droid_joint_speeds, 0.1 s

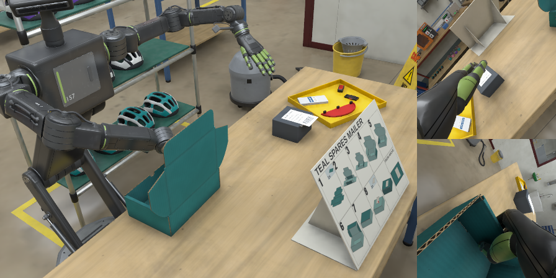R joints 89 10 -114 75 -66 27 122, 523 88 879, 34 6 -94, -20 98 -1, 3, tips 19 39 122, 21 57 124, 5 56 124, -12 54 121, -27 58 109. L joints 82 89 -71 87 102 -65 -20, 449 520 1063, 0 0 -100, -96 29 0, 30, tips 56 -104 75, 27 -144 96, 4 -153 102, -17 -145 97, -40 -123 85. Torso joints 442. Base. Camera 1274 -762 1768, -53 64 -55, 80 60 -7

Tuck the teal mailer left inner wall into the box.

[0.01, 0.01, 0.00, 0.01, 0.00, -0.01, 0.01, 1.00, 0.000, 0.000, 0.000, 0.000, 0.000, 0.000, 0.000, 0.000, 0.000, 0.000, 0.000, 0.000, 0.000, 0.000, 0.000, 0.00, 0.01, 0.00, 0.01, 0.00, 0.00, 0.01, 0.68, 0.000, 0.000, 0.000, 0.000, 0.000, 0.000, 0.000, 0.000, 0.000, 0.000, 0.000, 0.000, 0.000, 0.000, 0.000, 0.000, 0.035, 0.179, -0.08]
